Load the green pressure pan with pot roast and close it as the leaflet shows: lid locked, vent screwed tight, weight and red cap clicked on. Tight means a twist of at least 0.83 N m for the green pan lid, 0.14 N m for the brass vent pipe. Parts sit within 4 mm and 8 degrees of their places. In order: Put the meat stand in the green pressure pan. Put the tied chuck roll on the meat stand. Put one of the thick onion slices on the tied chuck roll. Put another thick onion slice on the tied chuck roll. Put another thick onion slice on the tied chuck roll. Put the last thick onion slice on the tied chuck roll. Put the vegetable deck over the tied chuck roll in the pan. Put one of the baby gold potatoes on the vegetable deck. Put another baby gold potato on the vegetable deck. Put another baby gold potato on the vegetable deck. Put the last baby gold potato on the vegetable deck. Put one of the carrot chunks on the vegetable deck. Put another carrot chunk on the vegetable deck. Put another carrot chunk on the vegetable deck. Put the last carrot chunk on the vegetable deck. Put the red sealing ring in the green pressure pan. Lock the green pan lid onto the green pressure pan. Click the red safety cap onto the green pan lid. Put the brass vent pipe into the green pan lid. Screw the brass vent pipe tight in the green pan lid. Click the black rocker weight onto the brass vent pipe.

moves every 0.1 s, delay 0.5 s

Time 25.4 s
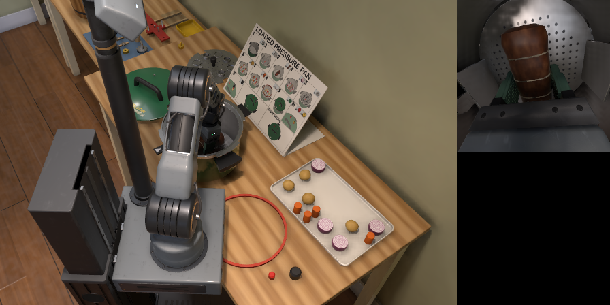C551 R480797504483598488445500583056e480684455

R500506501500499500500
R500506501
R500505500500500500514
R500502499500500500510
hold
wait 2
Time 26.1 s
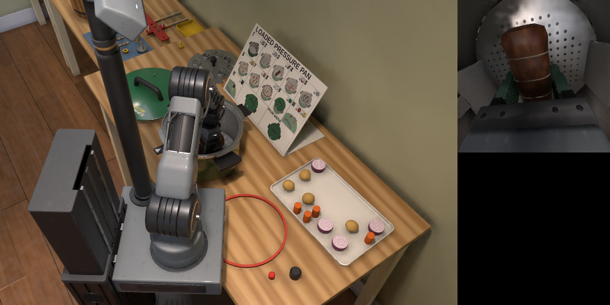C551 R480800504483598488444500583056e480685456

hold
hold
hold
R500489500
R500476500
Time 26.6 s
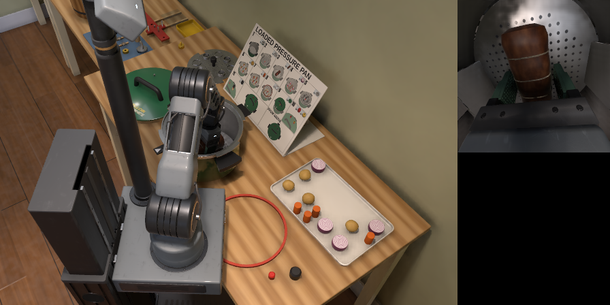C551 R480800504483598488444500583066e480686457

R502458499500501500500
R505446497500502499494
R512440492501505499500
R520442485501509498500
R532451477501513497504
R542464470501517496500
R549479464501520495500
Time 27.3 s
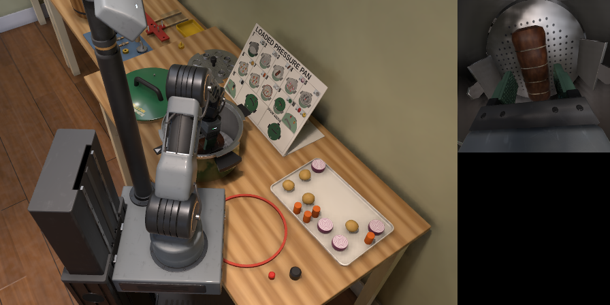C551 R480787504483598489445500583066e479680452

R552491462501522494500
R553500461501522494500
R554505460501522494500
R555509459500523493500
R555512460499523493500
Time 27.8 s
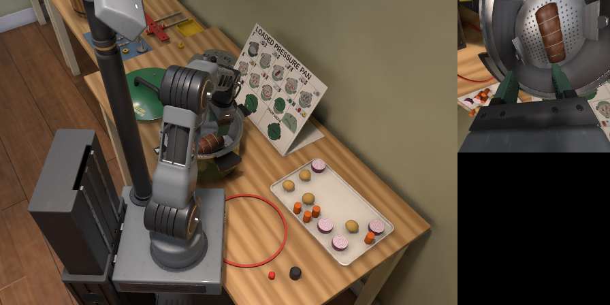C551 R496762493486599495465500594060e481665431

R555516460498522494500
R553518461498521494500
R553520461498521493500
R552522462498521494500
R552524461497521494500
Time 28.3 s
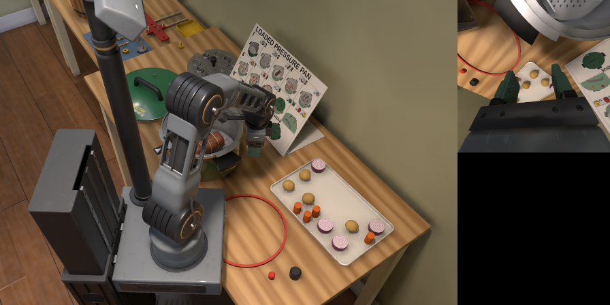C551 R525764472496600501506499600060e486661419

R552525460497521494500
R551525460497521494500
R549525461496520495500
R541527467496518496500
R531529475497513497500
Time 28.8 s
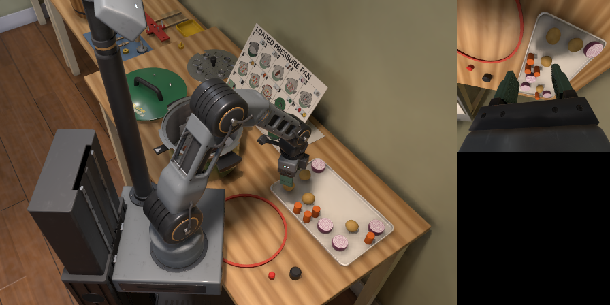C551 R553774451505600497543500590060e499664417

R517530486498507498500
R507528495
R501520500500501499500
R500512500
R500506500
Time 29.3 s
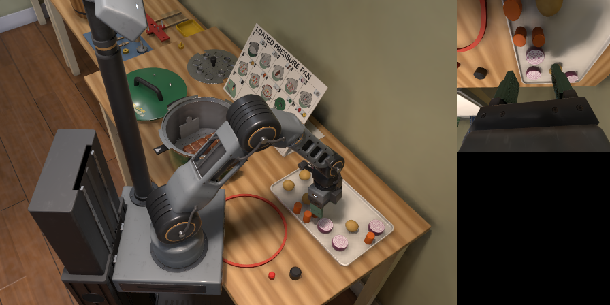C551 R577787432511599488572501570060e517675416

hold
hold
hold
hold
R499510500
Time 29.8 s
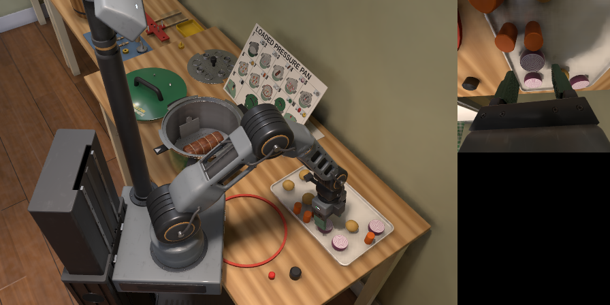C551 R580798430511598487575500566060e525682417

R499520500
R499523501
R500519501
R500511500
R500504500
hold
R499500500500500500485
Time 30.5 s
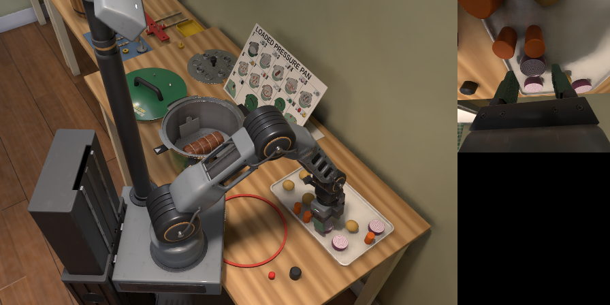C551 R580802430511598487575500566060e527685418

hold
R500500500
hold
hold
R500501500500500500494
hold
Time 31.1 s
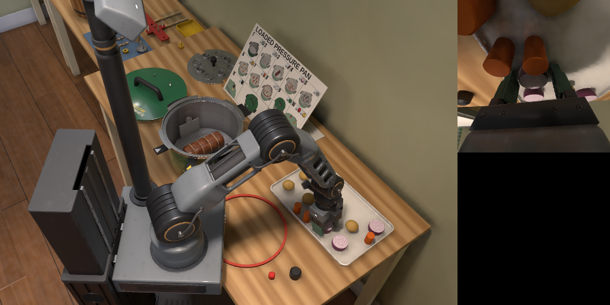C551 R580808430511598487575500566060e530689419

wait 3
R500489500
R500476500
R501458500
R501445500
R499436500
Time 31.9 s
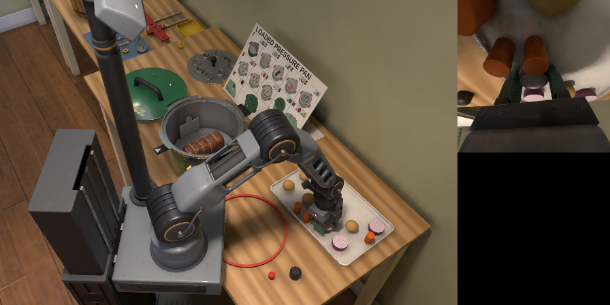C551 R580808430511598487575500566048e530689419

R495435502
R484442508500501500500
R472451516500502500500
R458469524500503501500
R448485529500503501500
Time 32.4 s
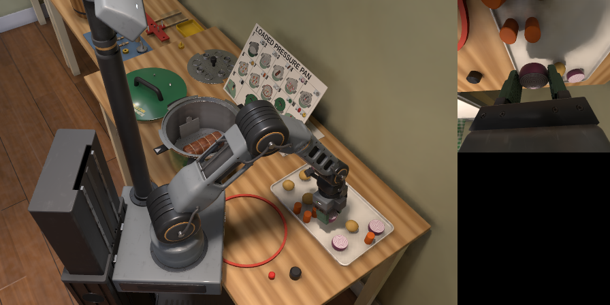C551 R580788431512598487575500566048e522679416

R444495532500503500500
R443499532500504500500
R443502532500504501500
R442502532500504501500
R442501533500504501500
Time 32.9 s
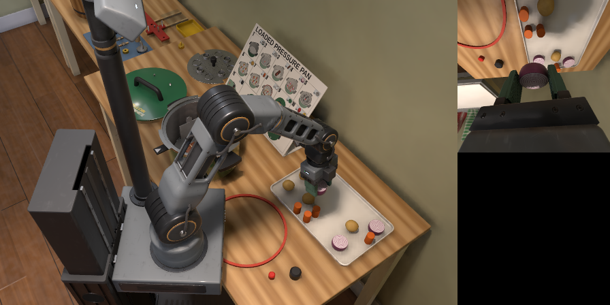C551 R566763438511598487577500564048e502664412

R442500533500504501500
R441500533501504501500
R441501533501504501500
R442501533500504501500
R442502533500504501500
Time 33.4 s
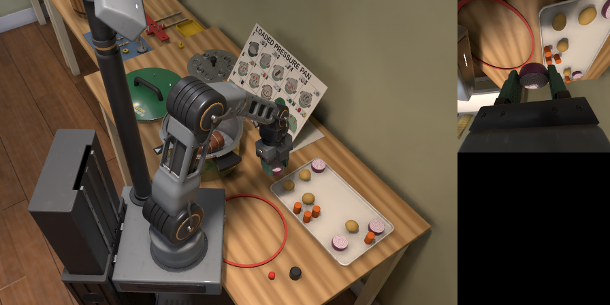C551 R535763455511598486581499559048e487660414

R443506532500504501500
R446513531501503500500
R457528525501503500500
R470541517500502501500
R485540509
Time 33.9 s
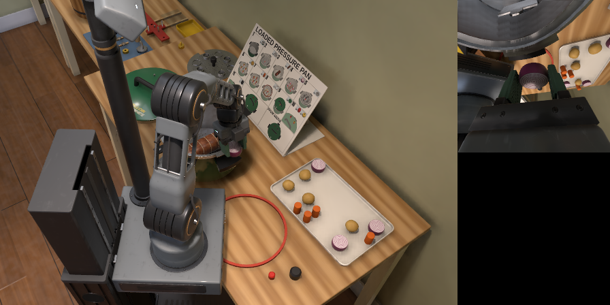C551 R504763473510598485585500553048e479659418

R494532503
R499520501
R500512500
R500505500
hold
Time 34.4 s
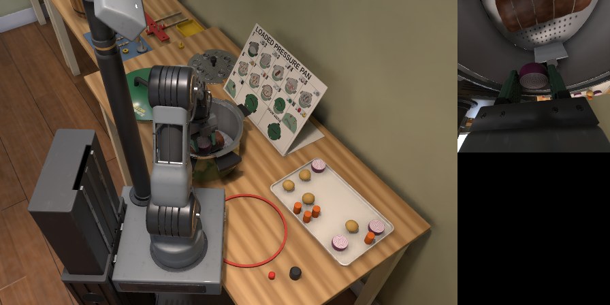C551 R482776485509598484587500549048e473665433

R500501500
hold
R500500500
hold
hold
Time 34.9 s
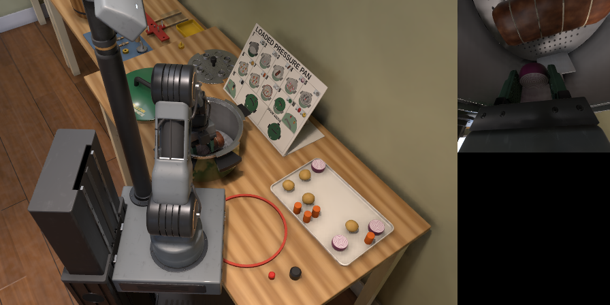C551 R481784486509598485587500549048e473669440

hold
R500509500
R499519501
R499528501
R499532501501501500500
R500531500
R500527500
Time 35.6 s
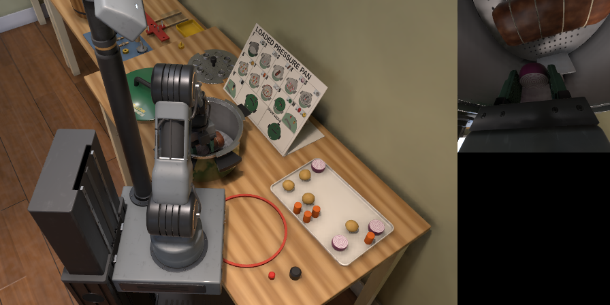C551 R481785486509598485587500549048e473669440

R500518500
R500511500500500500514
R500504500500500500510
hold
hold
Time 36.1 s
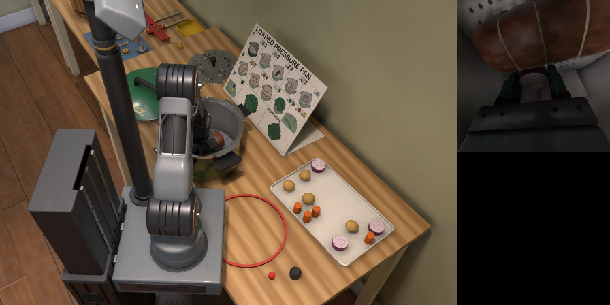C551 R481800486508598485588500548048e473677449

hold
hold
hold
hold
R500490500
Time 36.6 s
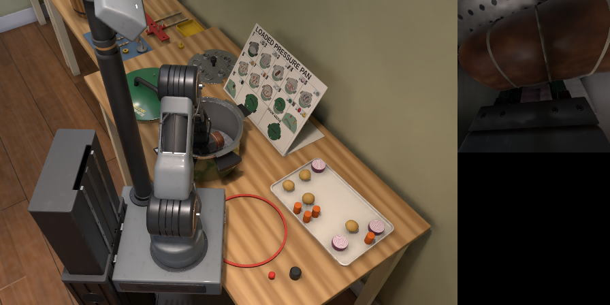C551 R481804486508598485588500548050e474681453

R500478500
R500462499
R500450499
R501442499500499500500
R504440498500498500508
R513445492499494500500
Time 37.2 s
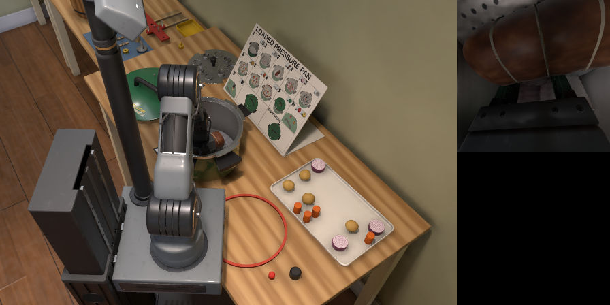C551 R481801486508598485588500548058e474680452

R524452484499489500500
R537468475499483500500
R548483469500478500500
R553494466500476500500
R553498465499475499500
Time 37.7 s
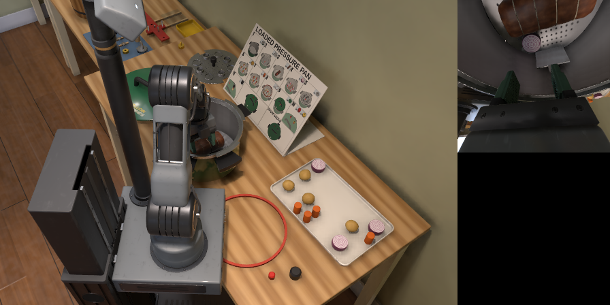C551 R482773485509599486586499550058e473666434

R552500465499475499500
R553502465499475499500
R554505465500475499500
R553508467500475499500
R552512467499475499500
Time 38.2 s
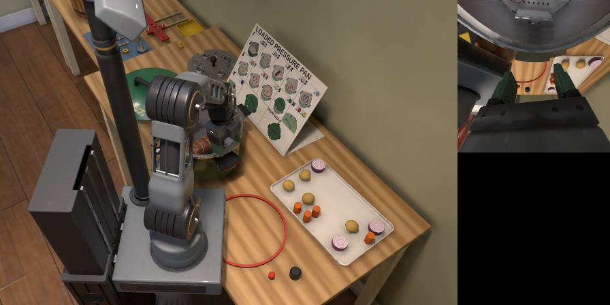C551 R505761471513599490563500577066e476658415

R551515467499476499500
R549519467500476499500
R549521467500476499500
R550522466500476499500
R550521467499477499500
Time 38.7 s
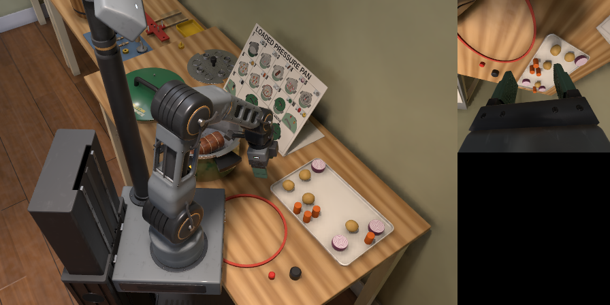C551 R533763453517599497522499598066e481657408

R550521466499477499500
R549522467500476500500
R549522468500476500500
R548523469500478499500
R538526474500482499500
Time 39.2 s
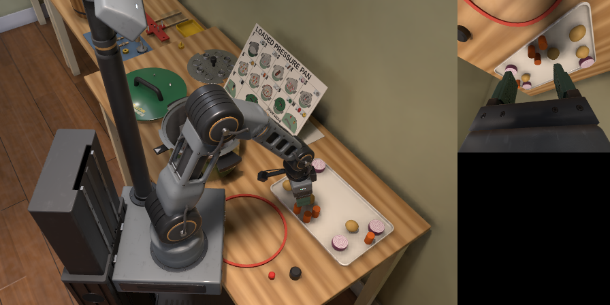C551 R559774436517599505478499598066e497661409

R525529482499487499500
R513528491499493499500
R505526496
R501518499
R500511500
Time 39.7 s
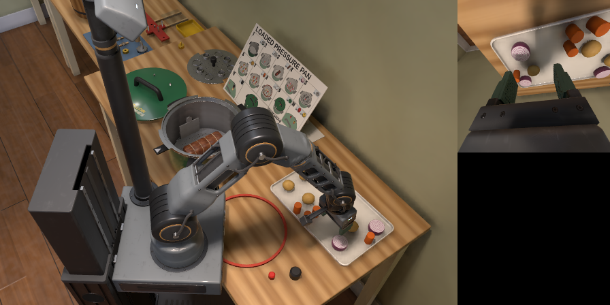C551 R584785419513598511441499580066e518673404

R500505500
hold
hold
R500500500
hold
